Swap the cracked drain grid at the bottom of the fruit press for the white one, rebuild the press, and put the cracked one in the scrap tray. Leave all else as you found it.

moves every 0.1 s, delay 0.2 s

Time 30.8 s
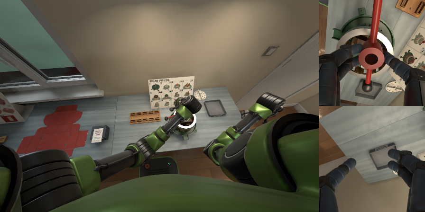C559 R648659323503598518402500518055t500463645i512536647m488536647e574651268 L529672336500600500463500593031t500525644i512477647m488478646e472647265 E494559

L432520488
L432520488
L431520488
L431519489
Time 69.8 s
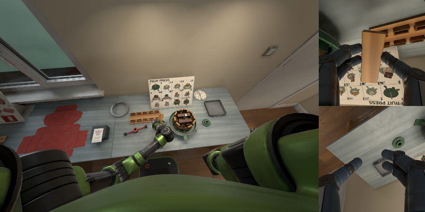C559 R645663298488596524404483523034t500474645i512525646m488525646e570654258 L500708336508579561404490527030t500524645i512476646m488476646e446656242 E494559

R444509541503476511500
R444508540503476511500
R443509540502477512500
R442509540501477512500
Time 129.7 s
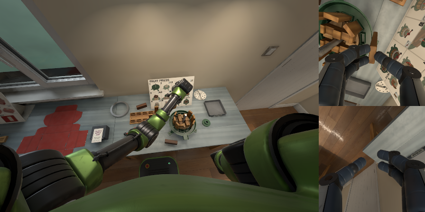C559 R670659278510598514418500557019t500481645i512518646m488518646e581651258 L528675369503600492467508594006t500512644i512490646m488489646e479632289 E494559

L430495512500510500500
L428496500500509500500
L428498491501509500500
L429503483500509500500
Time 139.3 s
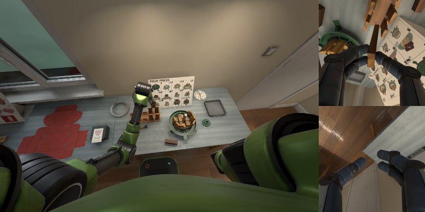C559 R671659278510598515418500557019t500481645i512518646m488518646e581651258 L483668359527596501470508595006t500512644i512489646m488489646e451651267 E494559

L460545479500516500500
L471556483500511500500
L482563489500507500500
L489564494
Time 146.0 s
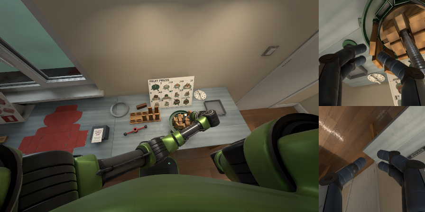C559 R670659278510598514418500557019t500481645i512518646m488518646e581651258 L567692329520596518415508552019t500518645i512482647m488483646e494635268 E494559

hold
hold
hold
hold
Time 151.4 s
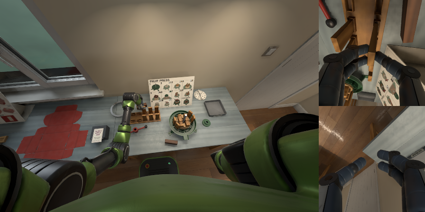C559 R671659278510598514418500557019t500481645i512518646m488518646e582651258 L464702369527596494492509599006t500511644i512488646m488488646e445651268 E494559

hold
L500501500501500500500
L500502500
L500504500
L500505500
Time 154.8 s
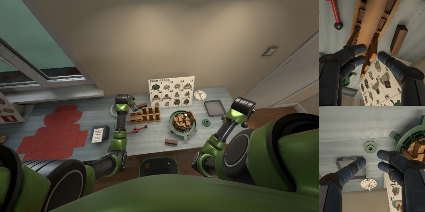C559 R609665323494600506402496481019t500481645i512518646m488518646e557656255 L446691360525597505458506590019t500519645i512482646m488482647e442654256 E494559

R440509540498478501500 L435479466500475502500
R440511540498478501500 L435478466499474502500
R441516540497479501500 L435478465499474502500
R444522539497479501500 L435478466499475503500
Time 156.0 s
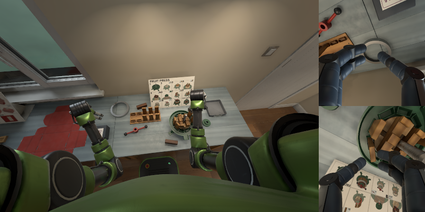C559 R567690353494600494426491434019t500481645i512518646m488518646e554655261 L385671331509598519405503530019t500519645i512482646m488482647e436655250 E494559

L436477467498475502500
L436477467498475502500
L443479471498478502500
L454482477498482502500
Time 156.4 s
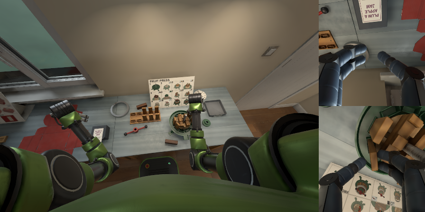C559 R567695353494600494426492434019t500481645i512518646m488518646e554655260 L365664321503598519400502504019t500519645i512482646m488482647e429653255 E494559

L470488485
L485493492499494501500
hold
L499498498
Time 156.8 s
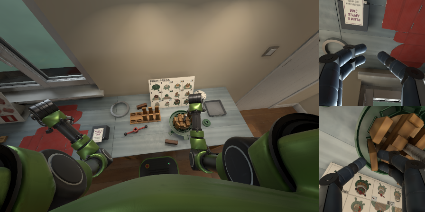C559 R567695353494600494426492434019t500481645i512518646m488518646e554655260 L351659315498598518401501485019t500519645i512482646m488482647e422651258 E494559

hold
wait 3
R501500500 L502499499
R502500500
hold
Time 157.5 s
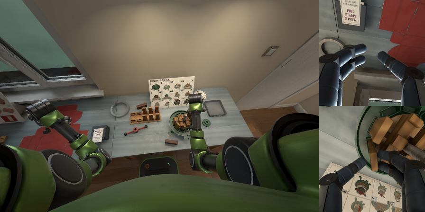C559 R567695353494600494426492434019t500481645i512518646m488518646e554655260 L350659314497598517401500484019t500519645i512482646m488482647e422651259 E494559

hold
hold
hold
R500500497500500501500t500504500i500496500m500496500
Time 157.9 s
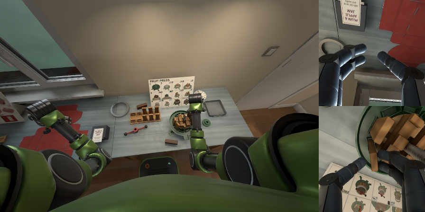C559 R567695353494600494426492434019t500481645i512518646m488518646e554655260 L350659314497598517401500484019t500519645i512482646m488482647e422651259 E494559

R500500496
R500500495t500504500
Rt500504500i500496500m500496500
Rt500504500i500496500m500496500
Rt500502500i500496500m500496500
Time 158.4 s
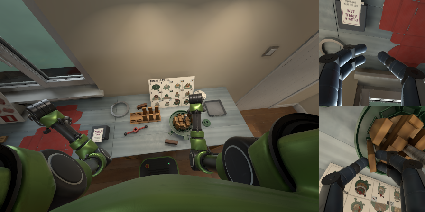C559 R567695352493600494426491434011t500486645i512514646m488514646e554655259 L350659314497598517401500484019t500519645i512482646m488482647e422651259 E494559

Rt500503499i500498499m500498499
Rt500511495i500492497m500492497 L501499500501499500500
R501498499t500519491i500487494m500487494 L501499503503497500500
R501495499t500520489i500485493m500485493 L501498507506495499500
R501484498t500519490i500484493m500484493 L501497512510491498500
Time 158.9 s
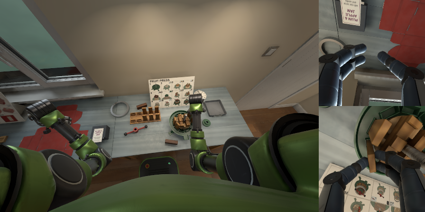C559 R567695352493600494426491434007t500488645i512512646m488512646e554655259 L350659315497598518401500483019t500519645i512482646m488482647e422651259 E494559

R502473498 L501496517514488497500
R502458498t500518491 L501494520517485497500
R502447497 L501494521518484496500
R501437498 L500492521519484496500
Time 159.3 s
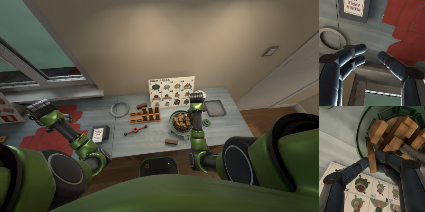C559 R567689352493600494426491434006t500489644i512512646m488512646e554655260 L350658320497595530404506473019t500519645i512482646m488482647e422651259 E494559

R500432499499499500500 L499492520519484496500
R495432499499495500500 L498491519518484496500
R487438498499491500500 L498492518518483495500
R469452498499486501500 L498491517518483495500
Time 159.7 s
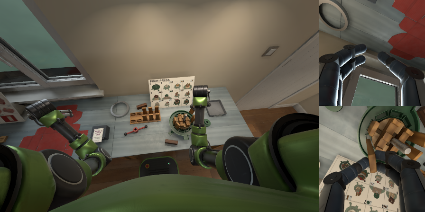C559 R567669352493600494426491433006t500489644i512512646m488512646e554654268 L350656327494588547411517458019t500519645i512482646m488482647e422651259 E494559

R451469497500483501500 L497491517518483494500
R437486497500482500500 L496490515518483494500
R430499496500483500500 L495489514517483494500
R427507495500484500500 L495488513517483494500
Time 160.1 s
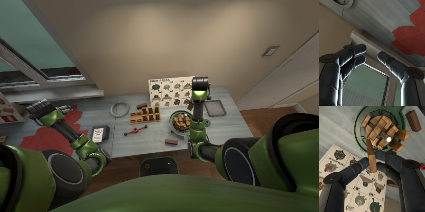C559 R554657351494600493438491422006t500489644i512512646m488512646e552653273 L349653333489578562421531447019t500519645i512482646m488482647e422651259 E494559

R426511495500485501500 L495487512517483494500
R426514495500486501500 L495487511517484494500
R426515496500486501500 L494487510517484493500
R427516496500486501500 L493488509517483493500
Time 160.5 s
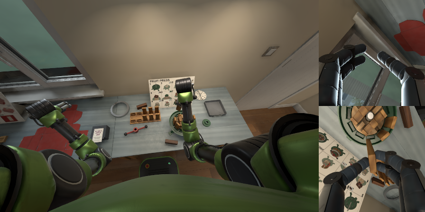C559 R532660350496600492452491413006t500489644i512512646m488512646e547653272 L347649338482567572434546441019t500519645i512482646m488482647e422651259 E494559

R427515496500486501500 L493488509517483492500
R428515496500487501500 L492488508516483492500
R428515496500486501500 L493487507516483492500
R428516497500486501500 L492487505516483492500
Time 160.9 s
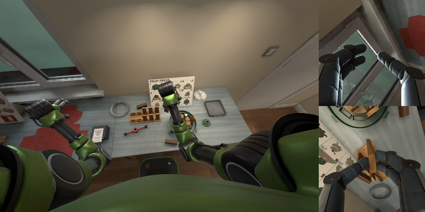C559 R509665350498600491466491407006t500489644i512512646m488512646e540652273 L344645341473555579449561440019t500519645i512482646m488482647e422651259 E494559

R427515499501486501500 L493487504516483492500
R426515498501486501500 L493488503515482492500
R425515497501486501500 L493489502515482491500
R425515497500486501500 L493491501515483491500
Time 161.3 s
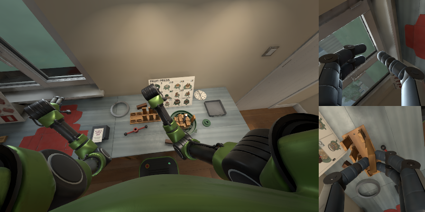C559 R486670349499600491480491402006t500489644i512512646m488512646e532649276 L341641343462544581466575443019t500519645i512482646m488482647e422651259 E494559

R427515497500487501500 L492491500515483491500
R429517497500487501500 L492492498515483491500
R431520497501487501500 L492492498515482490500
R435527497501487501500 L493493497514482490500
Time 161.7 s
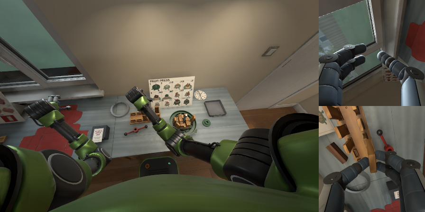C559 R463675349500600491494491401006t500489644i512512646m488512646e521645280 L338639343451536579484586451019t500519645i512482646m488482647e422651259 E494559

R440534498501488501500t500517492m500483493 L493493496514483489500
R454546498500491501500 L493494495514483489500
R470555499500494501500 L493495495514483489500
R486554499 L494496494514482489500
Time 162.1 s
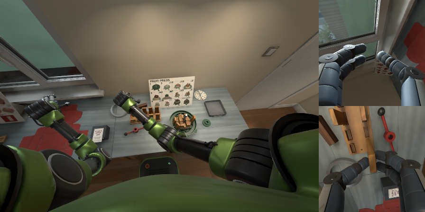C559 R443685348502600491508491401006t500489644i512512646m488512646e511639283 L336637342440531574503593464019t500519645i512482646m488482647e422651259 E494559

R496546499 L495497494513483490500
R501530499 L497498495509488493500
R502516499 L499498496505493496500
hold
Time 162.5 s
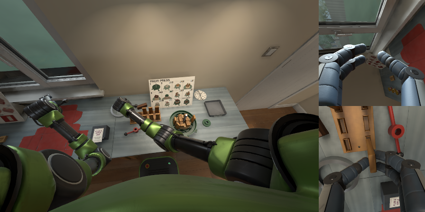C559 R439700348502600491510491401006t500489644i512512646m488512646e509637283 L333636341431528566519596479019t500519645i512482646m488482647e422651259 E494559

hold
hold
hold
hold
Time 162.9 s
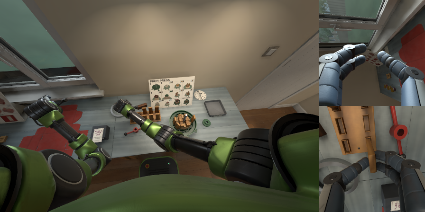C559 R439702348501600491510491401006t500489644i512512646m488512646e509637283 L333636340429528565521596481019t500519645i512482646m488482647e422651259 E494559

hold
L502498499
R502499499
L502498499
hold
Ri500483492m500483492
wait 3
R499501499499500500500
R499503499498500500500
R499505500
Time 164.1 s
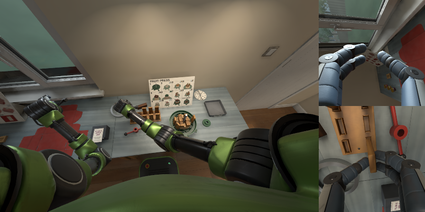C559 R440702348501600491510491401006t500489644i512512646m488512646e510637283 L333636341429528565521596481019t500519645i512482646m488482647e422651259 E494559

R501506500
R501506500
R502506499
R502507499
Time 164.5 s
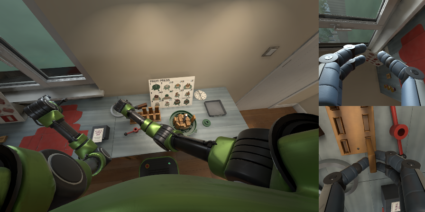C559 R439704348501599489510489401006t500489644i512512646m488512646e509636284 L333636340429528565521596481019t500519645i512482646m488482647e422651259 E494559

R502506500
R502507500
R502506500
R502507499
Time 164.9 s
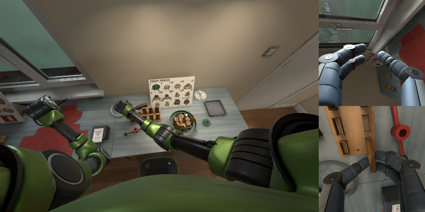C559 R439706349501599489510489401006t500489644i512512646m488512646e509636284 L333636340429528565521596481019t500519645i512482646m488482647e422651259 E494559

R501505499
hold
R501501499t500516493
hold
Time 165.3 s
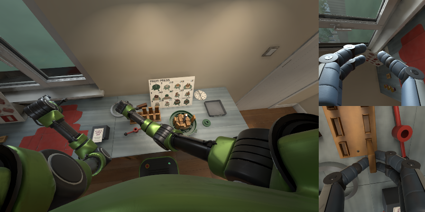C559 R439708349501599489510489401006t500489644i512512646m488512646e508636285 L333636340429528565521596481019t500519645i512482646m488482647e422651259 E494559

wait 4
R502500499
hold
hold
R501500499t500509497i500491497m500491497 L500499496504495496500t500505500i500495500m500496500
Rt500500501i500499500m500499500 L499500494508489493500
Rt500498500i500502500m500501500 L498500492511485490500
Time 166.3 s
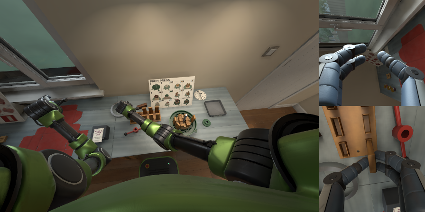C559 R440708349501599489510489401007t500488645i512512646m488512646e508636285 L333636340429528565521596482021t500519645i512482646m488481647e422651259 E494559

R501500498t500497500i500503500m500503500 L498501491512483489500
R501498498t500497499i500504500m500504500 L498502491512483488500
R501494499i500503500 L499503491512483487500
R501484499t500498500 L499504490512482487500
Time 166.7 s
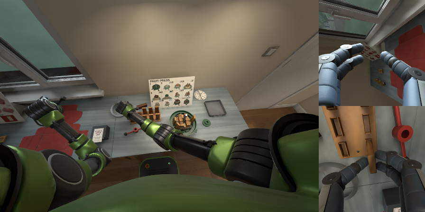C559 R439708348501599489510489401013t500485645i512515646m488514646e508636284 L332636338422530555534594498029t500523645i512477646m488478647e422651259 E494559

R501472500t500498500i500502500m500502500 L500505490512482487500
R501458500t500498501 L501505489511482487500
R504447499 L501506490511483486500
R516444496500504500500 L502506490511483486500
